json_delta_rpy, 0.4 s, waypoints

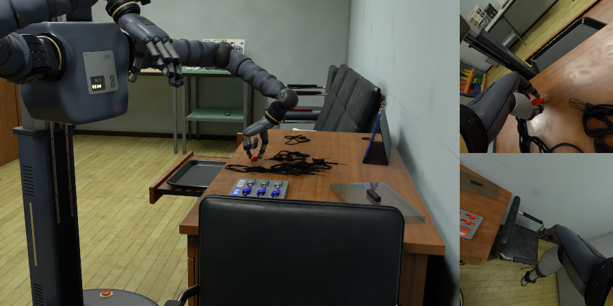R 471 -236 1116, 0 0 -100, 100 0 0, 96, tips 15 -12 123, 21 106 124, 4 106 125, -13 107 122, -28 104 102. L 397 430 794, 0 0 -100, 95 31 0, 6, tips 15 -31 124, 16 -60 126, 6 -44 70, -10 -40 61, -21 -39 56. Base. Camera 1122 -1148 1234, -45 86 -24, 89 46 1

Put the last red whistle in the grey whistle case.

{"right": {"position": {"x": -0.1, "y": 0.0, "z": 0.1}}, "left": {"position": {"x": 5.3, "y": -6.6, "z": 30.9}, "rotation": {"roll": -0.5, "pitch": 0.1, "yaw": 8.4}, "grip": 0.00, "thumb": {"thumb_x": 0.6, "thumb_y": -8.2, "thumb_z": -1.9}, "index": {"index_x": 1.0, "index_y": 8.0, "index_z": -2.2}, "middle": {"middle_x": 0.0, "middle_y": -0.1, "middle_z": -4.3}, "ring": {"ring_x": 0.0, "ring_y": -0.5, "ring_z": -2.4}, "little": {"little_x": 0.0, "little_y": 0.1, "little_z": -1.9}}, "base": {"forward": 0.2, "left": 0.0, "turn_left": 0.0}}
